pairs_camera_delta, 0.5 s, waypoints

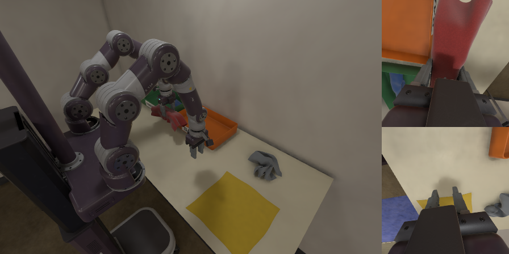R 29 121 843, 2 78 62, 72 -44 53, 36. L -136 -92 1100, 3 78 62, -72 45 -53, 62. Base. Camera 760, -3 -78 -62

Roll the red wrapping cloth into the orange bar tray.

R: position x=+0 y=+0 z=+0 | L: position x=-1 y=-1 z=-1 grip=-7 | base forward=+3 left=-4 turn_left=+0.0
